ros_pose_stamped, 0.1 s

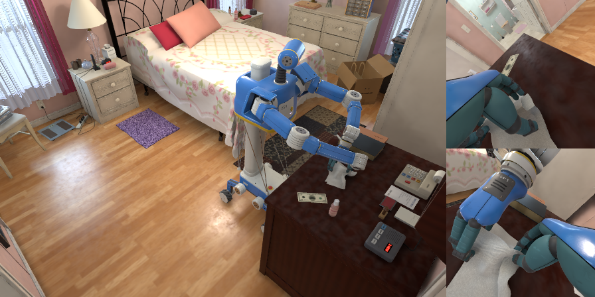R 630 -63 905, -24 0 -97, -2 100 1, 0, tips 14 41 122, 21 55 124, 4 57 124. L 539 -60 879, 1 0 -100, -7 100 0, 58, tips 15 -10 125, 21 -83 126, 4 -83 125. Base. Camera 1011 -1387 2121, -55 51 -66, 69 72 -2
right_pose: {position: {x: 0.6304, y: -0.0632, z: 0.9050}, orientation: {x: 0.013, y: -0.992, z: -0.002, w: 0.123}}
right_gripper: {position: 0.0001}
right_thumb: {thumb_x: 0.0142, thumb_y: 0.0409, thumb_z: 0.1223}
right_index: {index_x: 0.0209, index_y: 0.0551, index_z: 0.1238}
right_middle: {middle_x: 0.0041, middle_y: 0.0570, middle_z: 0.1236}
left_pose: {position: {x: 0.5390, y: -0.0604, z: 0.8793}, orientation: {x: -0.035, y: 0.999, z: -0.001, w: 0.003}}
left_gripper: {position: 0.0585}
left_thumb: {thumb_x: 0.0153, thumb_y: -0.0099, thumb_z: 0.1246}
left_index: {index_x: 0.0210, index_y: -0.0834, index_z: 0.1256}
left_middle: {middle_x: 0.0041, middle_y: -0.0834, middle_z: 0.1254}
base: {forward: 0.0000, left: 0.0000, turn_left: 0.000}

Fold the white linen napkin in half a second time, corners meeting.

right_pose: {position: {x: 0.6305, y: -0.0633, z: 0.9047}, orientation: {x: 0.012, y: -0.992, z: -0.002, w: 0.123}}
right_gripper: {position: 0.0000}
right_thumb: {thumb_x: 0.0164, thumb_y: 0.0499, thumb_z: 0.1191}
right_index: {index_x: 0.0201, index_y: 0.0493, index_z: 0.1214}
right_middle: {middle_x: 0.0042, middle_y: 0.0543, middle_z: 0.1226}
left_pose: {position: {x: 0.5429, y: -0.0606, z: 0.8808}, orientation: {x: -0.035, y: 0.999, z: -0.001, w: 0.003}}
left_gripper: {position: 0.0586}
left_thumb: {thumb_x: 0.0154, thumb_y: -0.0100, thumb_z: 0.1246}
left_index: {index_x: 0.0210, index_y: -0.0839, index_z: 0.1257}
left_middle: {middle_x: 0.0042, middle_y: -0.0840, middle_z: 0.1254}
base: {forward: 0.0000, left: 0.0001, turn_left: 0.000}
